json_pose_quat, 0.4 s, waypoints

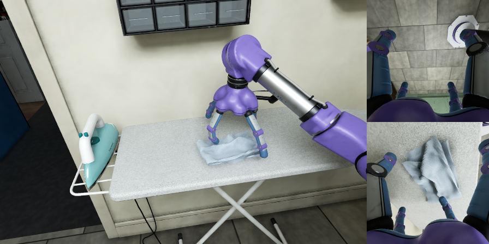R 648 -333 935, 9 -3 -100, 30 95 0, 151, tips 0 -108 179, 138 0 162, 0 62 179, -121 0 173. L 444 406 1080, 0 0 -100, 0 -100 0, 195, tips 0 110 179, 110 0 179, 0 -110 179, -110 0 179. Camera 360 209 1357, 58 -63 -52, -76 -65 -7
{"right": {"position": [0.648, -0.333, 0.935], "rotation": [0.046, 0.151, 0.988, -0.008], "gripper": 0.151, "thumb": [0.000, -0.108, 0.179], "index": [0.138, 0.000, 0.162], "middle": [0.000, 0.062, 0.179], "ring": [-0.121, 0.000, 0.173]}, "left": {"position": [0.444, 0.406, 1.080], "rotation": [0.000, 1.000, 0.000, 0.000], "gripper": 0.195, "thumb": [0.000, 0.110, 0.179], "index": [0.110, 0.000, 0.179], "middle": [0.000, -0.110, 0.179], "ring": [-0.110, 0.000, 0.179]}}

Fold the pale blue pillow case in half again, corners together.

{"right": {"position": [0.659, -0.361, 0.935], "rotation": [0.040, 0.265, 0.963, -0.012], "index": [0.138, 0.000, 0.161]}}
